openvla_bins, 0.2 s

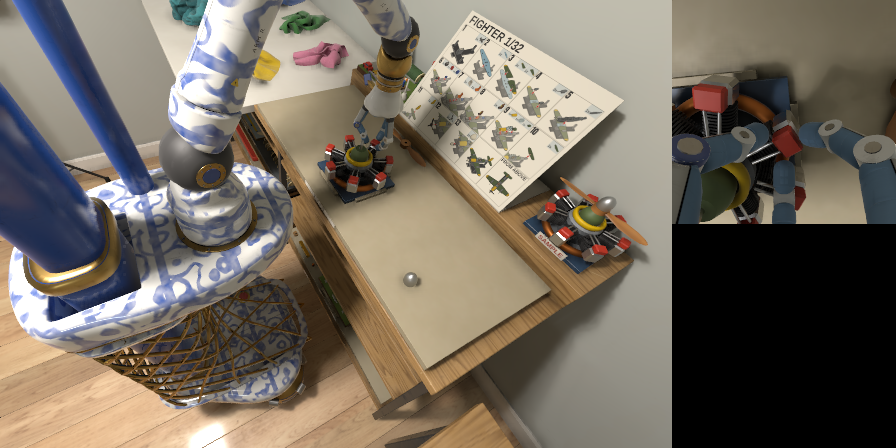R 101 -217 826, -10 60 79, 99 16 0, 28, tips 0 -22 146, 19 11 146, -19 11 146. Base. Camera 1451, 10 -60 -80

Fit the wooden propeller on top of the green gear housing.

134 118 120 128 126 125 38 128 131 128 125 127 128 131 126 128 128 128 128
